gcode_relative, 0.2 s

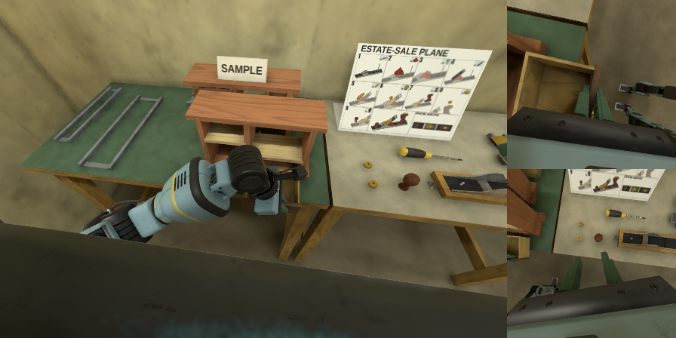R 426 -403 304, 48 7 -87, 31 -94 10, 36. L 392 -36 53, 13 -43 -89, -99 -2 -14, 10. Base. Head 8 53. Camera 137 10 541, 60 8 -80, 14 -99 0

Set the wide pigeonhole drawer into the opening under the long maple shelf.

T2 G91 G1 X15.9 Y-0.1 Z-1.6 A0.6 B-0.8 C0.7 S0.2
